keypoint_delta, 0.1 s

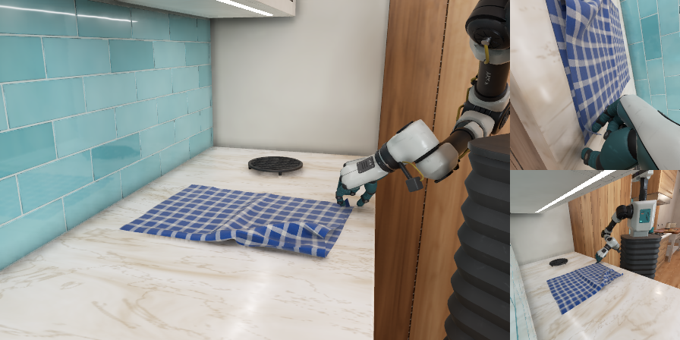R 239 360 976, 2 84 53, -100 1 1, 14, tips 15 28 124, 15 70 125, 6 44 74, -10 40 66, -21 39 60. Camera 376, 0 27 96, 100 0 0

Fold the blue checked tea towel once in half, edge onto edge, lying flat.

R507500501496500500505500500t500500500i500496501m500500500r500500500l501500500
